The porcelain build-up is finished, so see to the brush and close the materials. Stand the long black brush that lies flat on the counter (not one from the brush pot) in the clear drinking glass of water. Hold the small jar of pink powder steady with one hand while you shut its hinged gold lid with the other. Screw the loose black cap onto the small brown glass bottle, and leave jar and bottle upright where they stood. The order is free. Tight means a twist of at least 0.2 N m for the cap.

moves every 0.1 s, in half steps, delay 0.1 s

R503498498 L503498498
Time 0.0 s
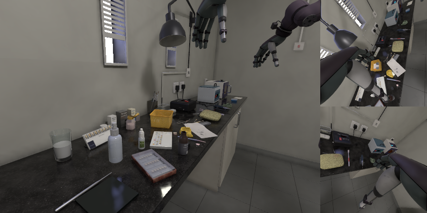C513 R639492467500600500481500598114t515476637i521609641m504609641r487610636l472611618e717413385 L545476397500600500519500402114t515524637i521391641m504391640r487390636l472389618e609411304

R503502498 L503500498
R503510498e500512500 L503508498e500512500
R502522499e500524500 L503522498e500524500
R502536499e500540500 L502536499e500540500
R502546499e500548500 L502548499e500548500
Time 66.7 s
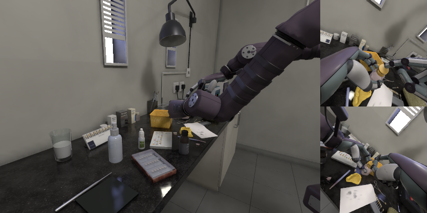C513 R548536425478597505406477526000t535589606i529618640m505531567r491530561l479530556e663484371 L527545426534542584593499463030t514487640i525442641m507442641r491464558l477465552e591464330

hold
hold
Lm499513494
hold
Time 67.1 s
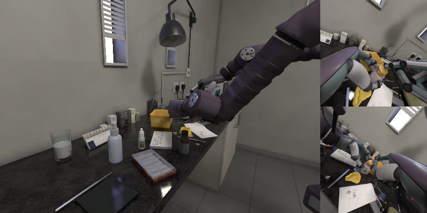C513 R548538427478597505406477526000t535589606i529618640m505531567r491530561l479530556e663485372 L527545426534542584593499463030t514487640i525442641m507442641r491464558l477465552e591464330

hold
R504494499
R519480503
R540462511496502501500 L499496498500498500500
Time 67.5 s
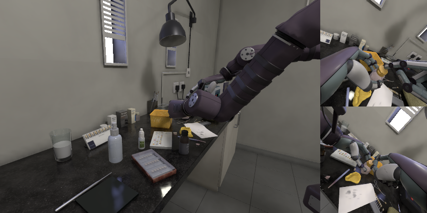C513 R548538427478597505406477526000t535589606i529618640m505531567r491530561l479530556e663485372 L527545426534542584593499463030t514487640i525442641m507442641r491464558l477465552e591464330

R568458531485510503500 L483490497500486500500
R589466550471518508500 L464482498497472500500
R596492567461524510500 L446476496497458500500
R593512574455528512500 L436472496496450498500
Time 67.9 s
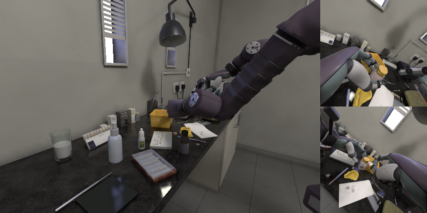C513 R557532430476597499408478531000t535589606i529618640m505531567r491530561l479530556e670479374 L524544425529542586595499469030t514487640i525442641m507442641r491464558l477465552e592463330

R581528570455528512500 L433474495498450497500
R567530561461526510500 L442480497498454497500
R556532551467522509500 L448484499498460497500
R551532545473518507500 L454486500498462497500
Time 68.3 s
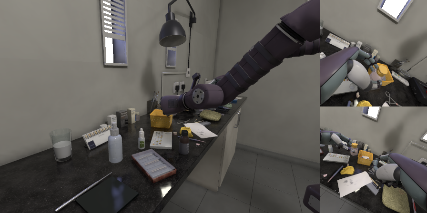C513 R569535440469593482415481549000t535589606i529618640m505531567r491530561l479530556e680476384 L513540425508543590600498493030t514487640i525442641m507442641r491464558l477465552e594462330

R547534543476516507500 L455488502498464497500
R546534541476516507500 L455490505498464497500
R542536539476514507500 L453492506498464497500
R542538539477514506500 L453492506498466497500
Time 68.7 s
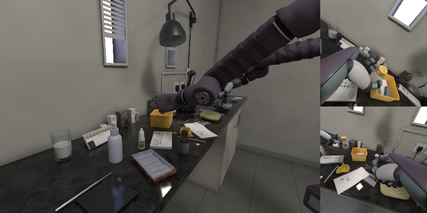C513 R577541448461587470422487561000t535589606i529618640m505531567r491530561l479530556e685476390 L502538425486544589598496517030t514487640i525442641m507442641r491464558l477465552e593463332

R547544543476516507500 L441494507498460497500
R556558551471520508500 L423500512498450497500e446532538
R561566555467520509500 L403512519495440496500
R556562551470518509500 L395524525495434493500
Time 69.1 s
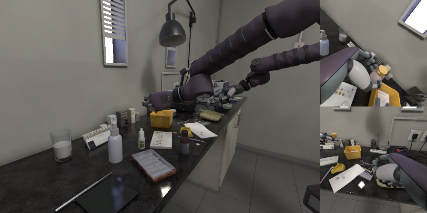C513 R584548455455581462429493570000t535589606i529618640m505531567r491530561l479530556e689479398 L491537427467544583592495539030t514487640i525442641m507442641r491464558l477465552e587466336

R541546537477514506500 L398538525495438493500
R524524520 L414554524497446495500
L433566520498460497500
L456576514499474498500
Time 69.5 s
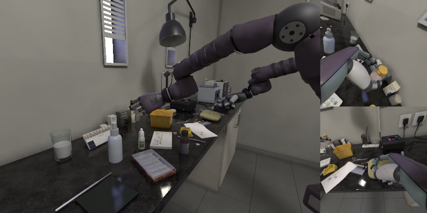C513 R591557462448573455435502576000t535589606i529618640m505531567r491530561l479530556e693483405 L472543430442548565572494569030t514487640i525442641m507442641r491464558l477465552e574477348

L475574510
L487568506
L495552503501498502500
L498530501
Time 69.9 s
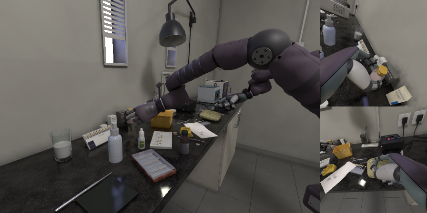C513 R591557462448572455436502577000t535589606i529618640m505531567r491530561l479530556e694483406 L466555432436549558564494576030t514487640i525442641m507442641r491464558l477465552e567487357

hold
L502500499
hold
hold
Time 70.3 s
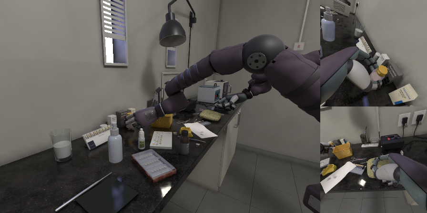C513 R592557462448573455436502577000t535589606i529618640m505531567r491530561l479530556e694483406 L465560432435549558564494577030t514487640i525442641m507442641r491464558l477465552e566489358

hold
hold
L503498498
L502502499
L502506499
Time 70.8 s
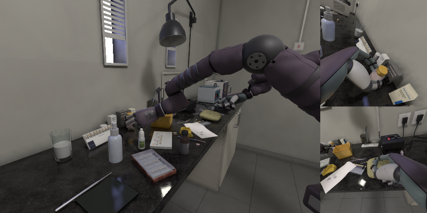C513 R592557462448573455436502576000t535589606i529618640m505531567r491530561l479530556e693483406 L465560432435549558564494577030t514487640i525442641m507442641r491464558l477465552e566489358

L502508499
L503508498
L503506498
L503506498
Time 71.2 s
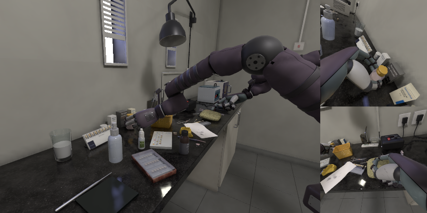C513 R592557462448573455436502576000t535589606i529618640m505531567r491530561l479530556e693483406 L465562432435549558564494577030t514487640i525442641m507442641r491464558l477465552e566489359

L502504499
hold
hold
Lt502480496i498510496m499510496
Lt500494499i499503499m500503499
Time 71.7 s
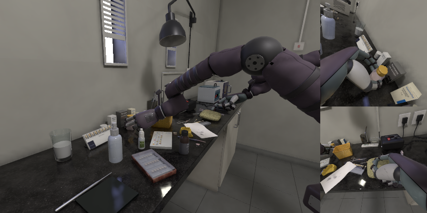C513 R592557462448573455436502576000t535589606i529618640m505531567r491530561l479530556e694483406 L465563432435549558564494577030t514487640i525442641m507442641r491464558l477465552e565490359

Lt500501500i500499500m500499500
Lt500503500i500496500m500496500
Lt500504500i500493500m500493500r500500501
Lt500514499i499479499m500479499r500502505l501502505
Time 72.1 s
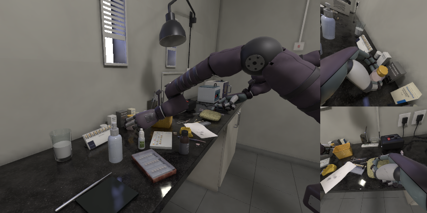C513 R592557462448573455436502576000t535589606i529618640m505531567r491530561l479530556e693483406 L465563432435549558564494577035t514490640i525440641m507440641r491464558l477465552e565490359

L502496499t501515499i499479499m500478499r500504508
Lt501507500i499484500r500504508l500502506
Lt501498500i500494500r500501506l500501506
Li500498500r500500504l500501505
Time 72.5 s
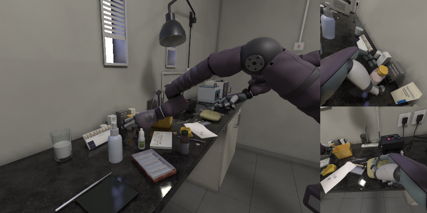C513 R592557462448573455436502576000t535589606i529618640m505531567r491530561l479530556e693483406 L465563432435549558564494577071t515504639i524418641m507417640r491468565l478467557e565490359

Lr500500503
hold
hold
L515474490
L528448481
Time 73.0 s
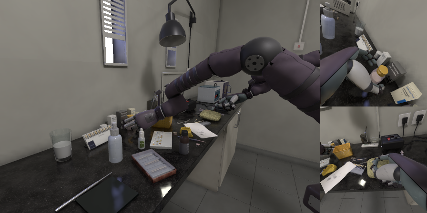C513 R592557462448573455436502576000t535589606i529618640m505531567r491530561l479530556e693483406 L465563432435549558564494577069t515500639i524416641m507416640r491468570l478468562e565490359

L544418476497506502500
L561408482492516506500
L578414507481536515500
L591428532470556523500
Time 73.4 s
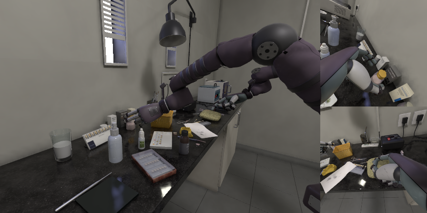C513 R592557462448573455436502576000t535589606i529618640m505531567r491530561l479530556e694483406 L471553429436549559566496575069t515500639i524416641m507416640r491468570l478468562e571482354

L598446556462572529500
L601458571459580531500
L601466578458584534500
L602468583458584534500
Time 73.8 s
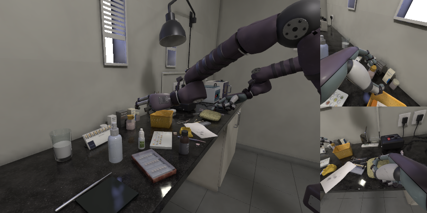C513 R592557462448573455436502576000t535589606i529618640m505531567r491530561l479530556e693483406 L487543437452553570587519545069t515500639i524416641m507416640r491468570l478468562e579472347

L602472583456584535500
L600476584455584534500
L600482584455586534500
L598488585457586533500
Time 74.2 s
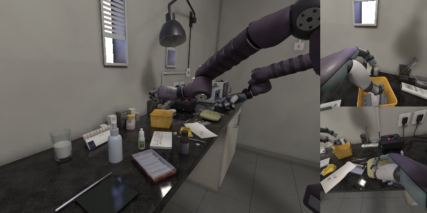C513 R592557462448573455436502576000t535589606i529618640m505531567r491530561l479530556e693483406 L502540450473563573592540500069t515500639i524416641m507416640r491468570l478468562e584469344

L600494587458586534500
L601500588458584534500
L604506589458584534500
R502500499 L605510590457584533500
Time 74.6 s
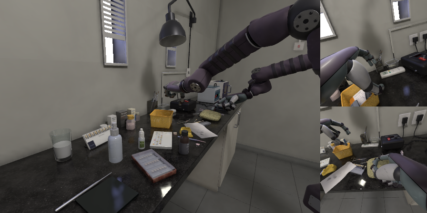C513 R592557462448573455436502577000t535589606i529618640m505531567r491530561l479530556e693483406 L522540466495580560564549441069t515500639i524416641m507416640r491468570l478468562e583470346

R502502499 L606518592457584533500e476540573
R502508499e493504500 L606522592457584533500
R502510499 L609526592458584534500
R502512499 L609528592458584534500
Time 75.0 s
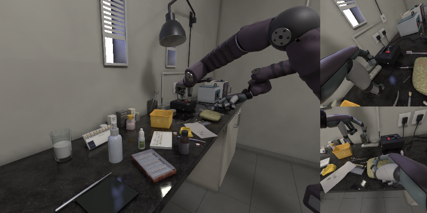C513 R591557462448573455436502577000t535589606i529618640m505531567r491530561l479530556e693483406 L537543478503591541525539411069t515500639i524416641m507416640r491468570l478468562e580475357

R500510497 L605534590460580533500
R503510498 L598540588462574529500
R503510498 L579546574468560525500
R502510499 L557544558478544518500
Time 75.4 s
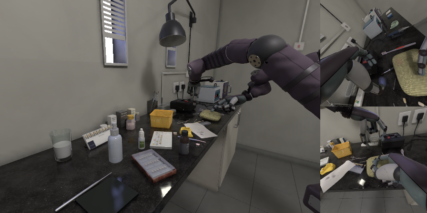C513 R591560463448573455436502577000t535589606i529618640m505531567r491530561l479530556e693484406 L556549495497599514469513406069t515500639i524416641m507416640r491468570l478468562e580488378

R500508497 L530530533488524511500
L515514514
hold
hold
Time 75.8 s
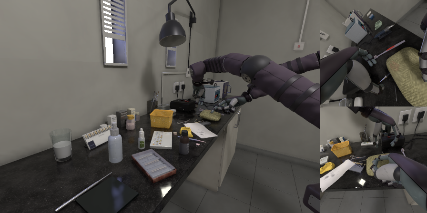C513 R591561462448573455436502576000t535589606i529618640m505531567r491530561l479530556e692484407 L563555502491599505450500413069t515500639i524416641m507416640r491468570l478468562e584498391

L502498499500500500500
hold
L502496499
hold
